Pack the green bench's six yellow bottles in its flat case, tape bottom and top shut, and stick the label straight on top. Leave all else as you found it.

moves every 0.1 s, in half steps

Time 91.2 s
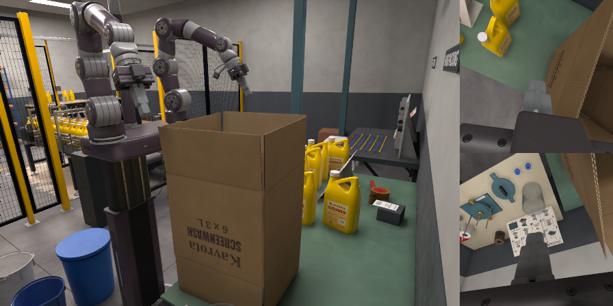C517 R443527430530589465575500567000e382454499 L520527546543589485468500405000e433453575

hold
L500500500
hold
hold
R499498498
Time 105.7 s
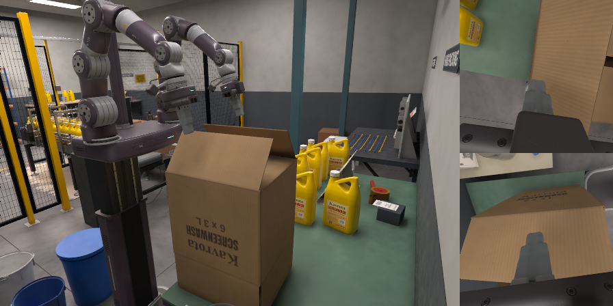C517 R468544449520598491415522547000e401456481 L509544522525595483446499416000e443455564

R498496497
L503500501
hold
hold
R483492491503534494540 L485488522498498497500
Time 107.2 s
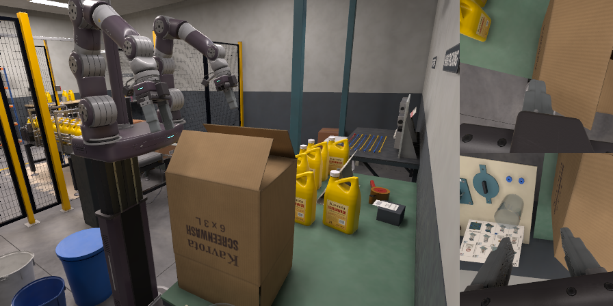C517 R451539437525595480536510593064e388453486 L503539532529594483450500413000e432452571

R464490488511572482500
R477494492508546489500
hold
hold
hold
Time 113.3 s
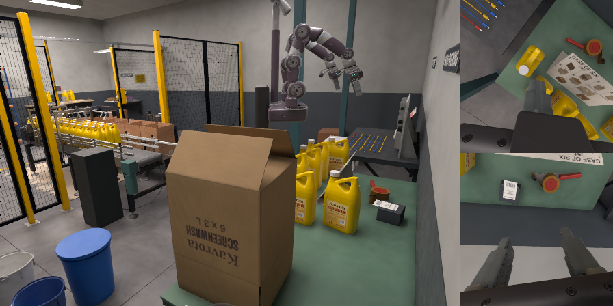C517 R684538640532594490530500596064e605452662 L695539751533594496491500400000e614452757

B530545517
B528542515
B526539513
B524535513
B521531512
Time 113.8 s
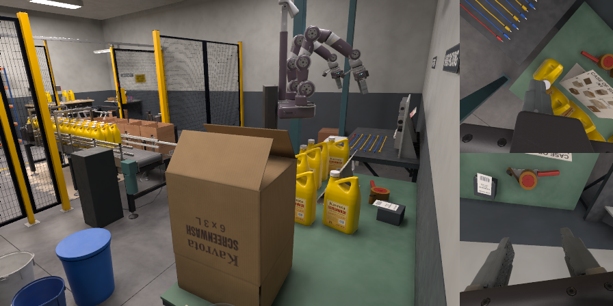C517 R703538665533594491524500597064e624452683 L709539777533594498496500400000e628452779

B519527510
B516524508
B513520507
B510515505
B508510504
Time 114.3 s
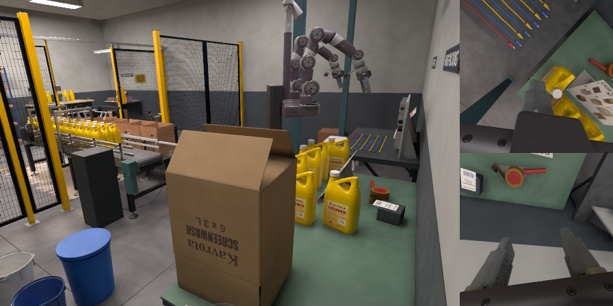C517 R714538680533594492522500598064e634452695 L716539792533594499499499400000e634452791

B505506502
hold
hold
hold
hold
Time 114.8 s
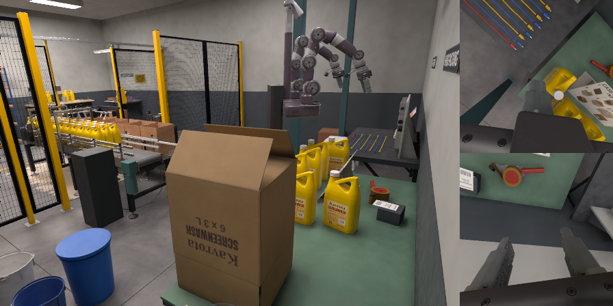C517 R715538681533594493521500598064e635452697 L717539793533594500499500400000e636452792

hold
hold
hold
hold
hold
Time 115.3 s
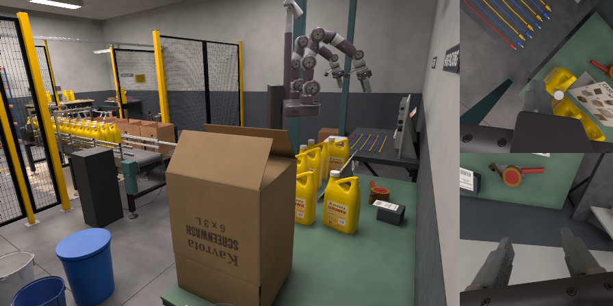C517 R715538681533594493521500598064e635452697 L717539793533594499499500400000e636452792

R498500500 L498500500
R498508500e500510500 L498508500e500510500
R498522500e500524500 L498524500e500524500
R498538500e500538500 L498538500e500538500
R500550500e504544500 L500550500e504544500
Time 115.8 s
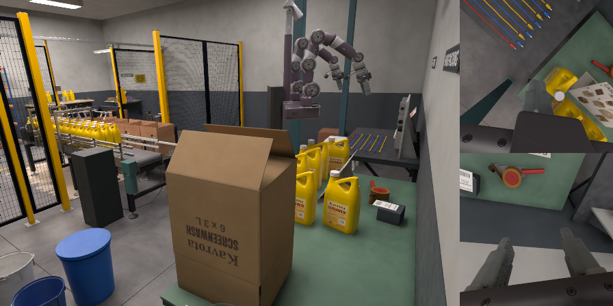C517 R715543681533594493521500598064e635456697 L717544793533594500499500400000e636457792

R500554500e504546500 L500552500e504546500
R500548500e502544500 L498548500e502546500
R498540500e498544500 L498542500e498544500
R498540500e498544500 L498542500e500544500
R498542500e500544500 L498542500e500544500
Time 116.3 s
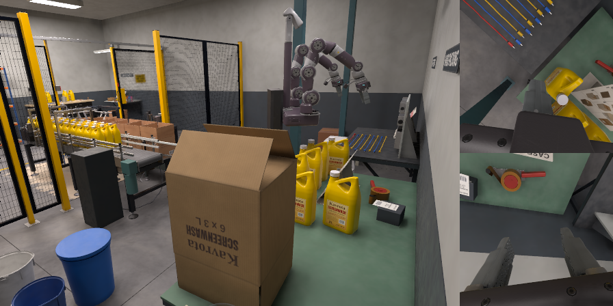C517 R715556681533594493521500598064e636468697 L717556793533594500499500400000e636469792

R498542500e500544500 L498542500e500544500
R498536500e496542500 L500534500e496542500
R500524502e494538502 L500524502e494538500
hold
R498500500
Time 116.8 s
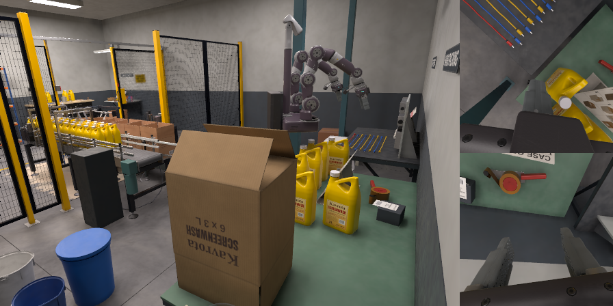C517 R715564681533594493521500598064e635478697 L717564793533594499499500400000e636478792

L498498500
hold
hold
R506544496494486506500
R514586490488472512500
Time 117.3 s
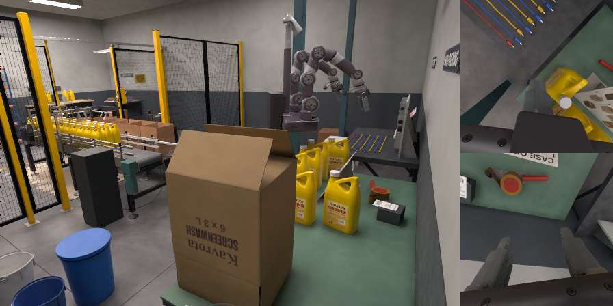C517 R715570680531595492515503599064e638478696 L717564793534594499499500400000e636478792

R520608486484466516500
R520608486484466516500
R518606486486464516500e602536482
R516606486488464516500e602544482
R516606486488464516500e600554484
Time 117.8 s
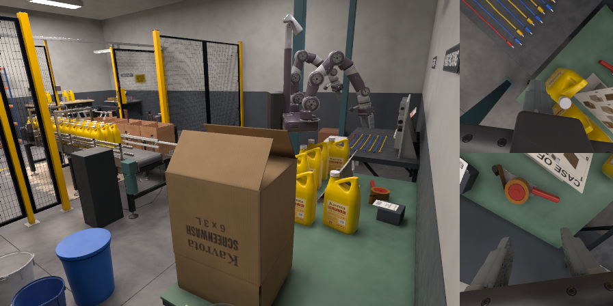C517 R721598676519598488482515597064e664486692 L717564793534594499499500400000e636477792

R516606486488462514500e592564486
R516604486490462514500e586568486
R518604486490464514500e584576486
R518604484490464516500
R518604484490462516500
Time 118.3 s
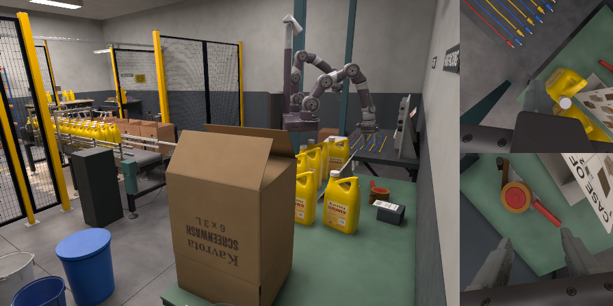C517 R726626673508598484448517584064e687505688 L717564793534594500499500400000e636478792

R518604484492462516500
R516604486494462516500
R518604484494462516500
R518604484494462516500
R518604484496460516500
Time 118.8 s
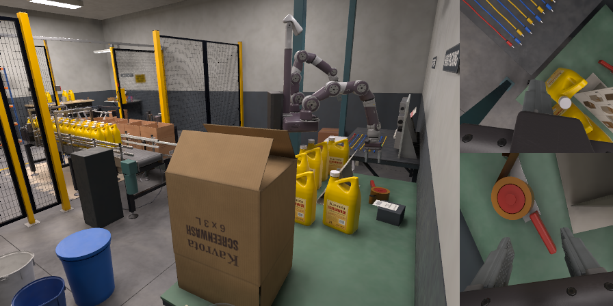C517 R730654669497598481421510560064e702531685 L717564793534594499499500400000e635478792

R518604484496460516500
R518604482496462516500
R516598484498464514500
R510562490498476508500
R504522496
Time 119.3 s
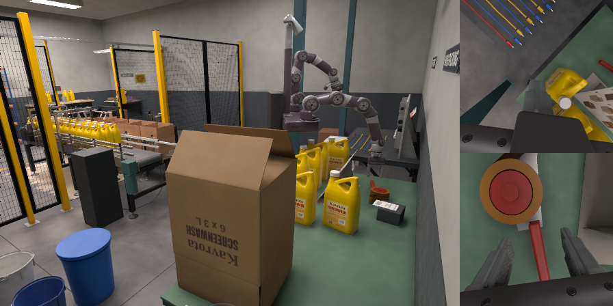C517 R734676665491597478407499536064e708558684 L717564793533594500499500400000e635478792

hold
hold
hold
hold
R502500500
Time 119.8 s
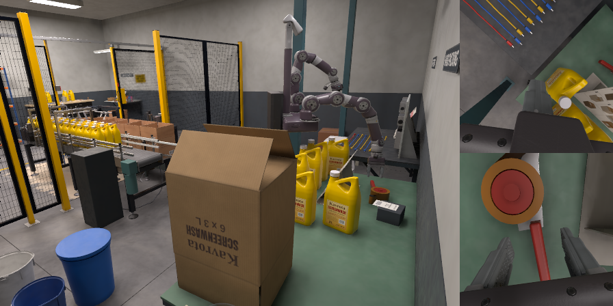C517 R734676665491597477407500536064e708558684 L717564793533594500499500400000e635478792

R502498500
hold
hold
hold
R500534500
R502570502500498500500
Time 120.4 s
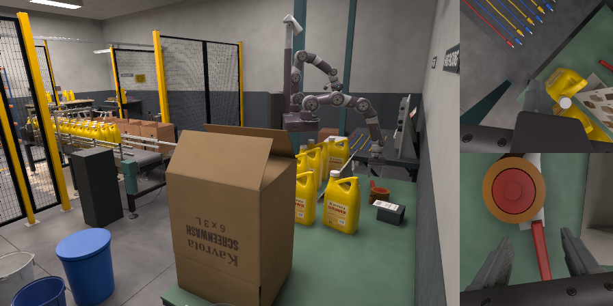C517 R735679665492597477407500536064e708561684 L717564793533594500499500400000e635478792

R500578502
R504564502
R500552502
R498546502
R500544500
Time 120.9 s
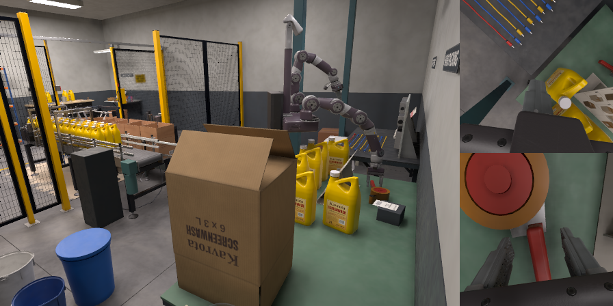C517 R735696665491597477406500535064e705580685 L717564793533594500499500400000e635478792

R500542500
R500526500
hold
hold
hold
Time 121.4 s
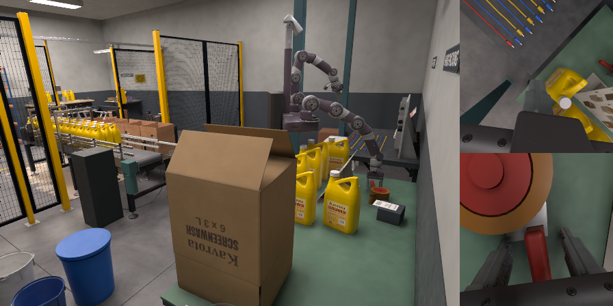C517 R735701665491597477406500535064e703587685 L717564793533594500499500400000e635478792

hold
R498498500500500500460
R498498500500500500460
R498498500500500500460
R498498500500500500474
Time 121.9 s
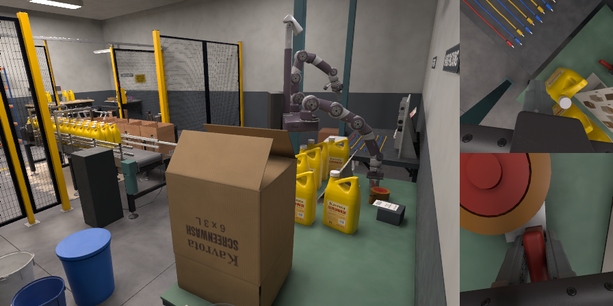C517 R735701665491597477406500535026e703587685 L717564793533594500499500400000e636478792

hold
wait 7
R498460502
R498420502
R502398500
R496396500
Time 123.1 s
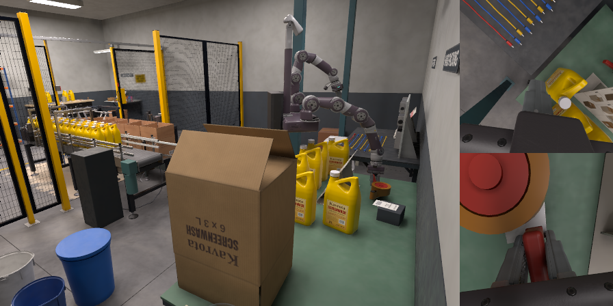C517 R735689665492597478406500535026e707572685 L717564793533594500499500400000e635478792

R498392500
R498390500
R498388500
R498384498
R498382500
